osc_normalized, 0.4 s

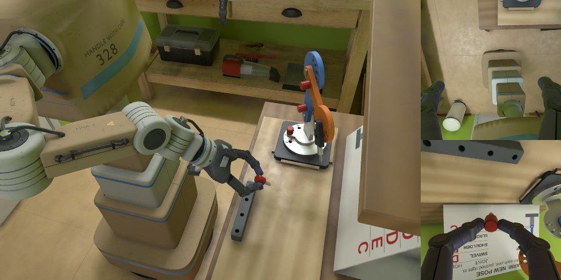R 545 -262 153, 65 27 -72, -20 96 18, 16, tips 0 -16 146, 0 16 147. L 392 119 363, 0 0 -100, 0 -100 0, 126, tips 0 75 146, 0 -74 147. Base. Camera 633 -709 788, -26 62 -74, 95 29 -9

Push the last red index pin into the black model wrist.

[0.094, 0.197, 0.097, 0.152, -0.397, 0.060, 0.98, 0.000, 0.000, 0.000, 0.000, 0.000, 0.000, 0.000, 0.000, 0.000, 0.000, 0.000, 0.000, -1.00, 0.000, 0.000, 0.000, 0.000, 0.000, 0.000, 0.000, 0.000, 0.000]
